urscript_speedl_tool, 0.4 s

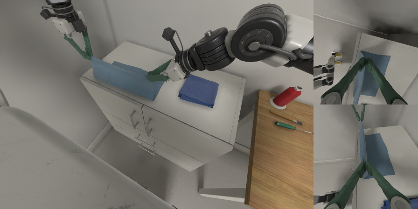R -21 343 366, -65 67 35, 43 -6 90, 2. L -317 347 509, 0 100 0, 40 0 92, 2. Camera 1276, 0 83 56, 100 0 0

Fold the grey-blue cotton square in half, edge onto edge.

speedl(in_tool([-0.083, 0.083, 0.036, -0.01, 0.15, 0.01]), a=5) # right
rq_move(244) # right
speedl(in_tool([-0.031, 0.100, 0.083, 0.00, 0.00, 0.00]), a=5) # left
rq_move(251) # left
